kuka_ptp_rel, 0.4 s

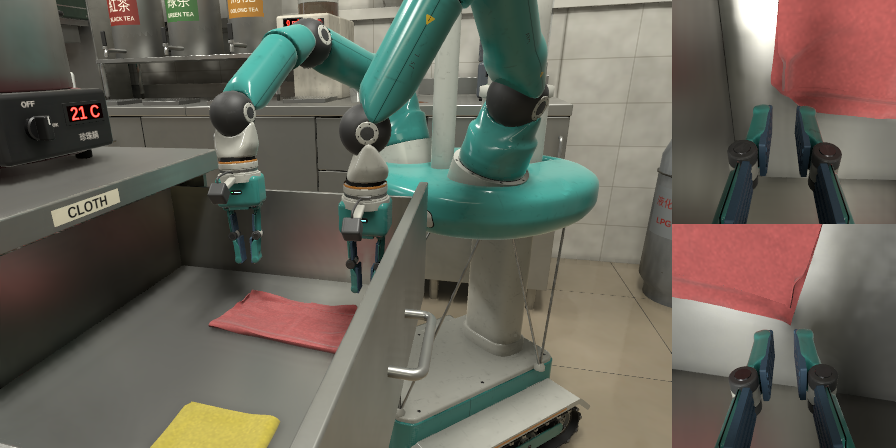R joints -27 73 58 -16 56 161, 573 99 694, 2 10 -99, 82 -57 -5, 15. L joints 11 37 117 -43 29 -108, 442 269 675, 0 0 -100, 70 -71 0, 17. Torso joints 409. Camera 781 811 990, -45 -83 -32, -88 48 -3

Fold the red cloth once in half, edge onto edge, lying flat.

R: PTP_REL {A1 0.75, A2 2.02, A3 4.71, A4 -2.81, A5 -14.60, A6 6.15}
L: PTP_REL {A1 1.82, A2 3.04, A3 -2.84, A4 -0.84, A5 -0.71, A6 -0.90}
